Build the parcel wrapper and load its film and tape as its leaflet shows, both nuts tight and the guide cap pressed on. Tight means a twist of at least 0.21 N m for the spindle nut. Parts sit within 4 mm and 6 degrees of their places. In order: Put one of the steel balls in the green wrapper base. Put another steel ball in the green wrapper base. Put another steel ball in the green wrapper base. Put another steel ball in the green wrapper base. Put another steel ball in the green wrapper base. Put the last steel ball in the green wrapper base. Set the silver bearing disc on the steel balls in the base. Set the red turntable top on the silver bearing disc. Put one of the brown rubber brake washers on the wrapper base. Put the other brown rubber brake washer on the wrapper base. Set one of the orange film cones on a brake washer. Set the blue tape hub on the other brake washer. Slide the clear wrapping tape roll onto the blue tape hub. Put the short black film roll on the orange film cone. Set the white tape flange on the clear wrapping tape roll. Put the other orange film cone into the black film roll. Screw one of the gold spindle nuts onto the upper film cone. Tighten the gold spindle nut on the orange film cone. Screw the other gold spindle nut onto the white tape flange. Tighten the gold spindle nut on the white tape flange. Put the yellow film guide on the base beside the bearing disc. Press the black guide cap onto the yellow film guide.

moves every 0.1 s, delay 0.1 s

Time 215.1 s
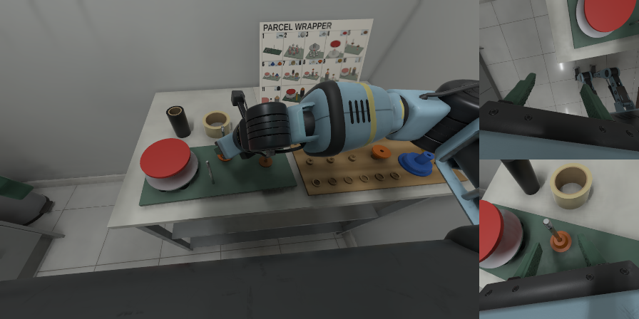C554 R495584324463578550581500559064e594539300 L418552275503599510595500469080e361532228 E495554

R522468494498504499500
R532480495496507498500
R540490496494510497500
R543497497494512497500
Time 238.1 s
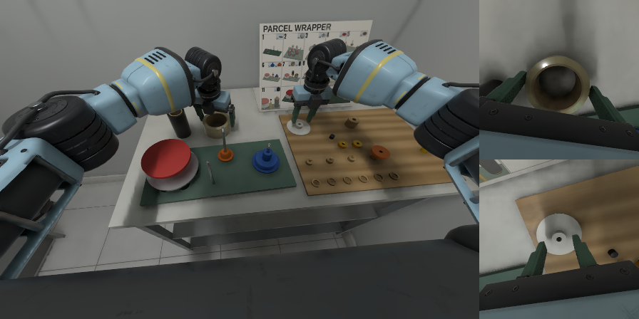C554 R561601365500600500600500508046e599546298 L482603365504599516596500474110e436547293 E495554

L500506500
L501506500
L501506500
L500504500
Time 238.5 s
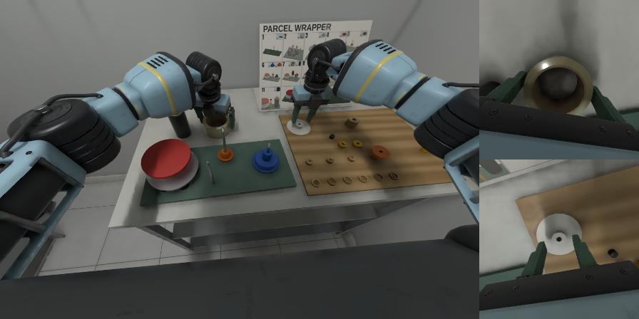C554 R561601365500600500600500508046e599546298 L483606365504599516596500474110e436548293 E495554

L500503500
hold
hold
hold
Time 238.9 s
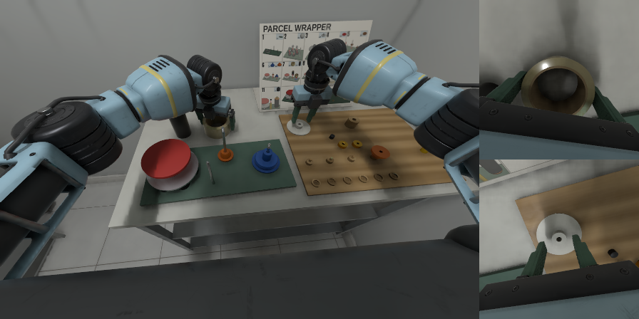C554 R561601365500600500600500508046e599546298 L483607365504599516596500474110e437548293 E495554

L500500500500500500491
hold
L500500500500500500491
hold
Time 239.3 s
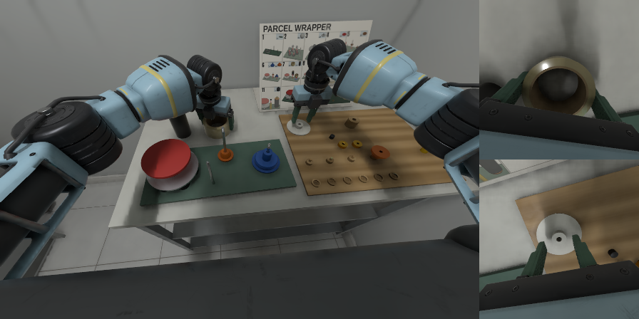C554 R561601365500600500600500508046e599546298 L483607365504599516596500474101e437548293 E495554

L500500500500500500491
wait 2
L500490500
L501479500
L501469500
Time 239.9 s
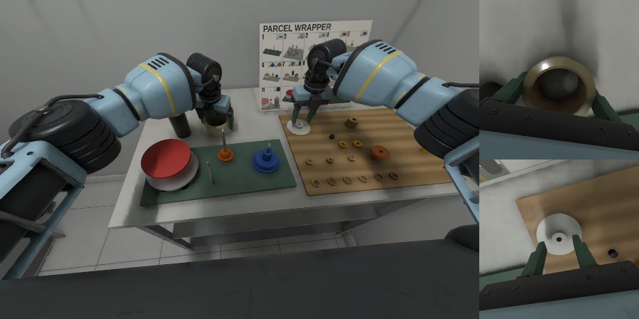C555 R561601365500600500600500508046e599546298 L483602365504599516596500474101e436546293 E495554

L502464498
L504461498
L507462497
L512465494499501500500
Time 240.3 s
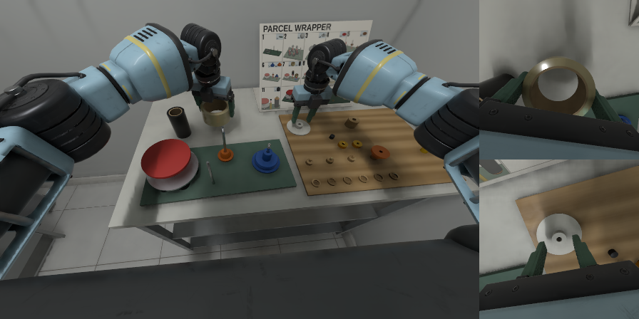C554 R561601365500600500600500508046e599546298 L484587364504599516596500474101e437538294 E495554

L518468491500502500500
L522471489500503500500
L523475487500503500500
L525479484500503500500
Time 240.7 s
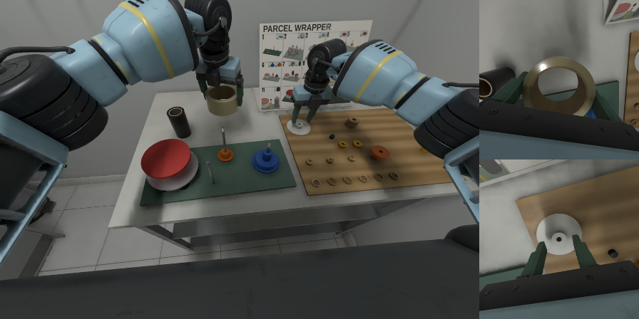C554 R561601365500600500600500508046e599546298 L493574360505599516595500470101e441531294 E495554

L526482481500503500500
L526486478500503500500
L526491475500504500500
L525496472499504500500
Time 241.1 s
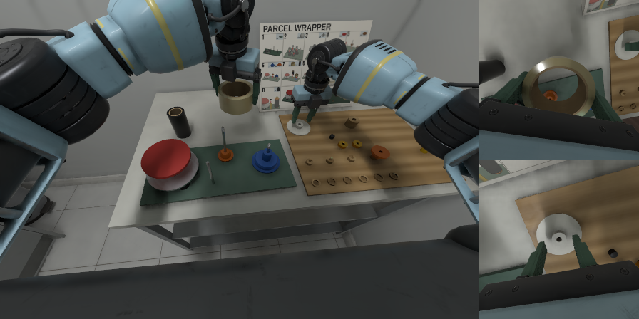C554 R561601365500600500600500508046e599546298 L504568350505599516594501465101e443528293 E495554

L524499471499504500500
L524500471500504500500
L523501470500503500500
L522502470500503500500
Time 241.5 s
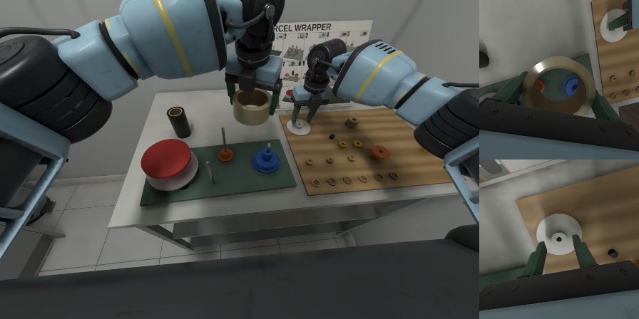C554 R561601365500600500600500508046e599546298 L515568338506599515592501460101e445528293 E495554

L522504471499504500500
L520512473499504500500
L516521477
L510529485500501499500
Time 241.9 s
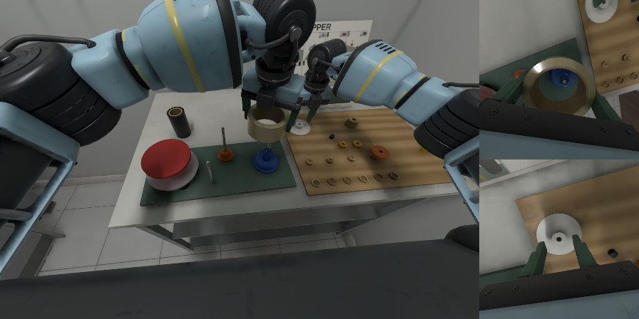C554 R561601365500600500600500508046e599546298 L523573326506599515590501456101e447531293 E495554

L505534492500501499500
L502536497
L502535498
L501527498
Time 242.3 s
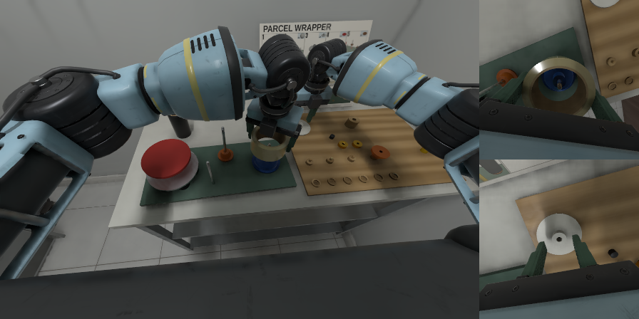C554 R561601365500600500600500508046e599546298 L525589324507599515590500456101e447539294 E495554

L500518499
L500508500
hold
hold
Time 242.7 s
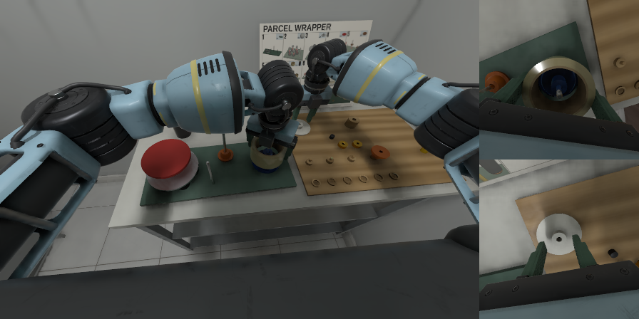C554 R561601365500600500600500508046e599546298 L525594324507599515590500456101e447542294 E495554

L500500500
L500502501
L500505501
L501506501
L501505501
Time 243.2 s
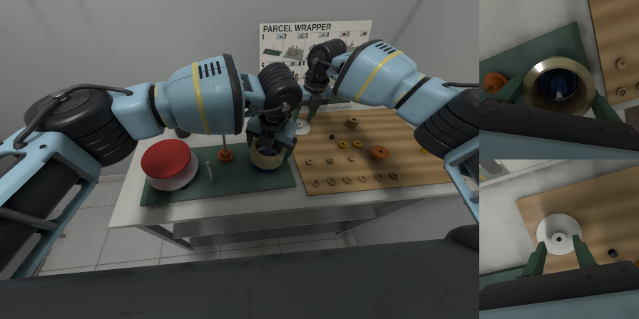C554 R561601365500600500600500508046e599546298 L525596324507599515590500456101e447543294 E495554

L500504500
L500505500
L500505500
L500505500
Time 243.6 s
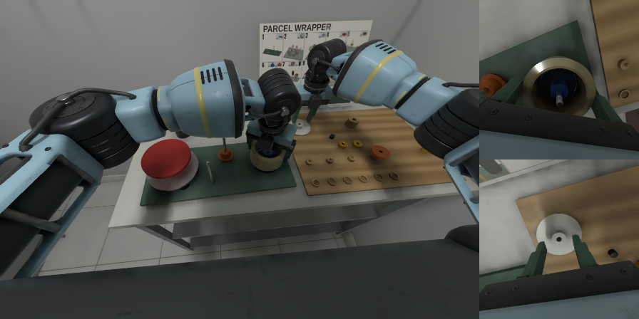C554 R561601365500600500600500508046e599546298 L525598324507599515590500456101e447544294 E495554

L500505500
L500505500
L500505500
L500504500
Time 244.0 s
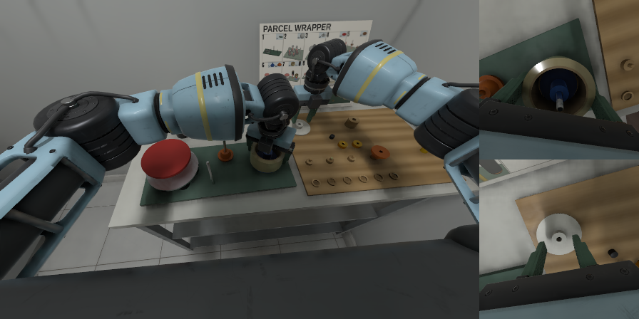C554 R561601365500600500600500508046e599546298 L525600324507599515590500456101e447545294 E495554

L500504500
L500503500
L500503500
L500504500
hold
L500500500
hold
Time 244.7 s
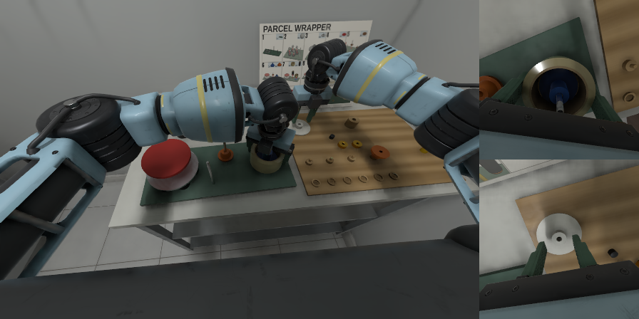C554 R561601365500600500600500508046e599546298 L525601324507599515590500456101e448545294 E495554

hold
hold
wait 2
L500500500500500500514
hold
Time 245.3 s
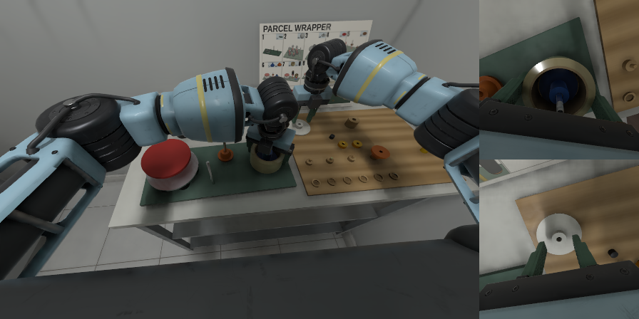C554 R561601365500600500600500508046e599546298 L525601324507599515590500456105e447545294 E495554

hold
hold
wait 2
L500490500
L500479500
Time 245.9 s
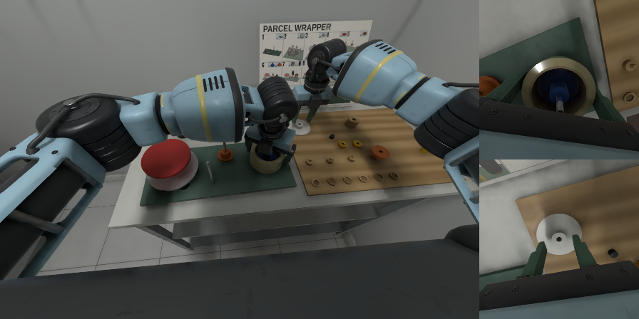C554 R561601365500600500600500508046e599546298 L525599324507599515590500455110e447545294 E495554

L500469500
L500464500
L500461500
L498461500
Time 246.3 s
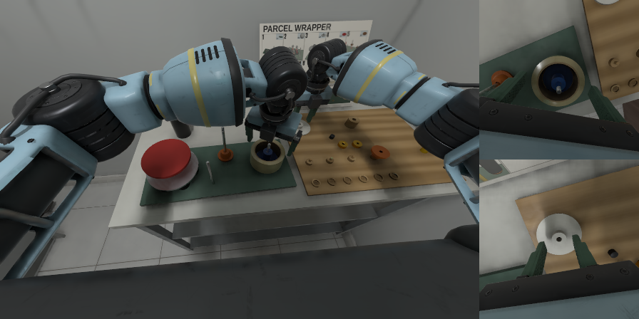C554 R561601365500600500600500508046e599546298 L525585324507599515590500455110e448537294 E495554

L493463502
L486466506499500501493
L477474510498499501500
L469484514498498501491
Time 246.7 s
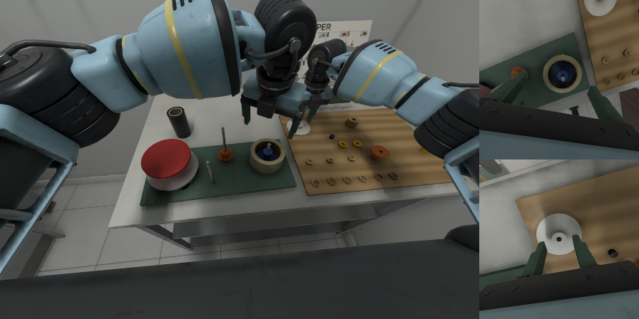C554 R561601365500600500600500508046e599546298 L519570326507599514590500456103e444529293 E495554

L465492516498498501500
L464495517498499501495
L464495517498499501500
L465494517498499501494
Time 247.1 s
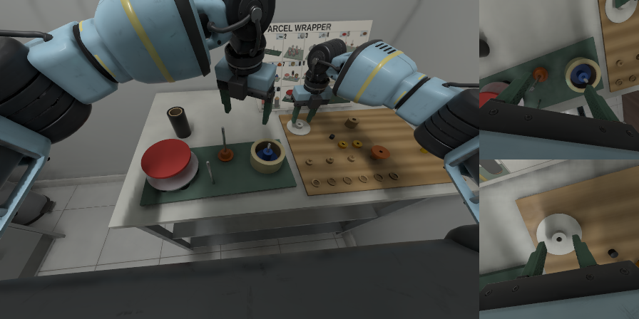C554 R561601365500600500600500508046e599546298 L504567334505599511591500458094e434528293 E495554

L465494516498498501500
L464495516498498501496
L463497516498499501500
L463500516498499501500
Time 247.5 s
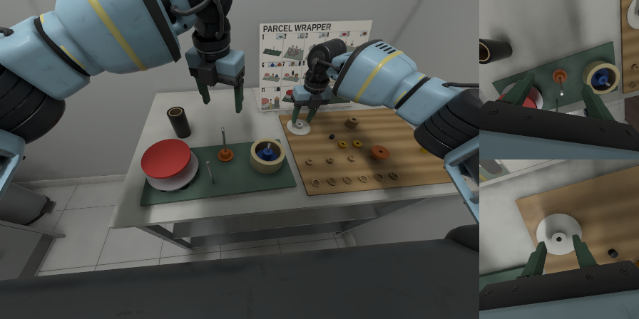C554 R561601365500600500600500508046e599546298 L488565341504600508591500460084e426528292 E495554

L463503516498498502500
L464504516498498502497
L465505516498499501507
L465505516498499501500
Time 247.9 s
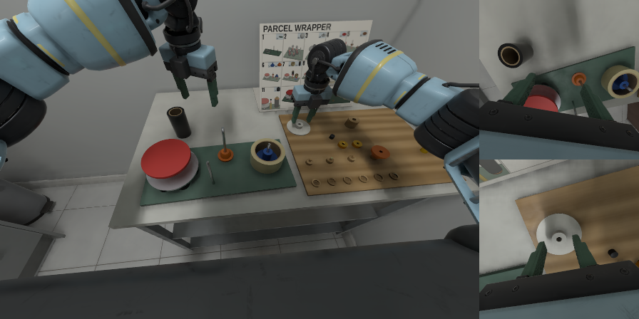C554 R561601365500600500600500508046e599546298 L473566347502600505592500461081e420529290 E495554

L464506517498498501500
L465506517498498501495
L466509517498498501500
L467513516498499501500
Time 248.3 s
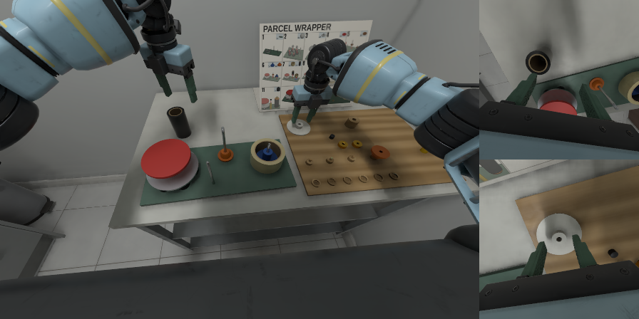C554 R561601365500600500600500508046e599546298 L457569355501600501593500464076e418530290 E495554

L474523512499499501500
L482530508
L490527505
L496518502
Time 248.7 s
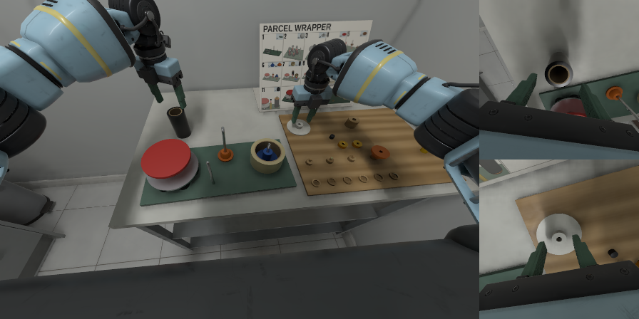C554 R561601365500600500600500508046e599546298 L449580359500600500594500465076e416535290 E495554

L500509501
hold
hold
hold
L501502500500502500500
